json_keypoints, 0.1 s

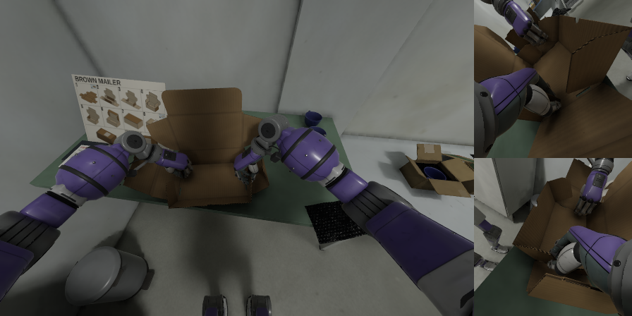R 434 -45 877, -17 -23 -96, 7 97 -25, 0, tips 15 42 122, 22 54 124, 5 57 124, -13 52 122. L 484 215 839, 13 0 -99, -9 100 -1, 0, tips 21 -41 123, 20 -53 125, 5 -51 122, -12 -50 120. Base. Head 0 51. Camera 132 0 1372, 63 0 -77, 0 -100 0
{"right": {"points": [453.6, -16.9, 992.0, 433.0, -54.5, 879.5, 434.5, -35.1, 874.5], "thumb": [15.1, 42.0, 122.3], "index": [22.3, 53.7, 124.3], "middle": [4.8, 57.1, 124.3], "ring": [-13.0, 51.9, 121.6]}, "left": {"points": [469.0, 214.4, 957.7, 483.2, 224.9, 838.6, 485.1, 205.0, 838.7], "thumb": [20.9, -41.3, 122.7], "index": [19.9, -52.8, 124.6], "middle": [5.3, -51.2, 122.0], "ring": [-11.8, -49.6, 120.2]}, "base": [0.0, 0.0, 0.000], "head": [0.000, 0.884]}

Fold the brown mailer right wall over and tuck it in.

{"right": {"points": [458.8, -23.1, 977.8, 438.1, -55.9, 863.8, 439.8, -36.4, 859.6], "thumb": [20.3, 73.2, 104.0], "index": [19.8, 34.9, 114.6], "middle": [4.6, 46.8, 119.4], "ring": [-13.0, 51.8, 121.6]}, "left": {"points": [471.1, 216.4, 954.7, 485.1, 227.3, 835.6, 487.1, 207.4, 835.7], "thumb": [24.6, -70.4, 107.6], "index": [19.1, -30.4, 113.1], "middle": [5.1, -40.5, 115.8], "ring": [-11.6, -46.7, 119.1]}}
